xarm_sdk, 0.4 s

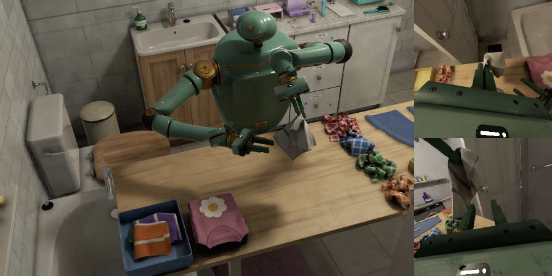R 577 -135 257, 70 71 13, 71 -70 0, 35. L 607 -27 385, 76 7 -64, -20 -92 -34, 2. Base. Camera 1690 -587 1243, -77 16 -62, 26 96 -7
right.set_servo_cartesian([577.2, -135.0, 257.5, -0.9, -82.3, -133.7])
right.set_gripper_position(274)
left.set_servo_cartesian([606.5, -26.9, 384.6, -152.0, -43.4, -32.2])
left.set_gripper_position(18)
base.move(0.0, 0.0, 0.0)

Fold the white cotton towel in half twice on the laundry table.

right.set_servo_cartesian([577.0, -135.2, 257.6, -0.9, -82.3, -133.7])
left.set_servo_cartesian([606.5, -27.1, 384.5, -152.0, -43.4, -32.3])
left.set_gripper_position(28)
base.move(0.1, 0.0, 0.0)
